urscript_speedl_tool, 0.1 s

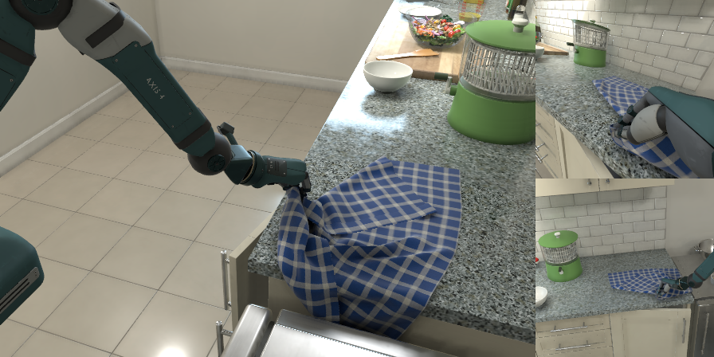R 58 574 842, 21 83 51, 98 -19 -11, 0, tips 14 41 124, 22 47 124, 3 48 125. Camera 1523, 0 55 84, 100 -1 0

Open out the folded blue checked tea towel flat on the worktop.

speedl(in_tool([-0.024, -0.009, 0.038, 0.00, 0.00, 0.00]), a=5)
rq_move(255)
set_thumb([0.000, 0.000, 0.000])
set_index([0.000, 0.000, 0.000])
set_middle([0.000, 0.000, 0.000])
